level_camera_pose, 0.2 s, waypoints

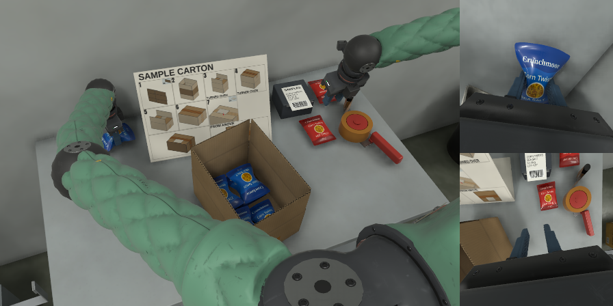R 305 829 824, -10 97 24, 92 0 39, 31. L -376 1085 885, -1 100 0, -55 0 84, 40. Base. Camera 1110, 1 80 60, 100 -2 0
R576707456490597524592500539031 L406771471499600500445500584040 B500500500

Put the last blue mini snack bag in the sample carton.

L404756466499600500446500584036
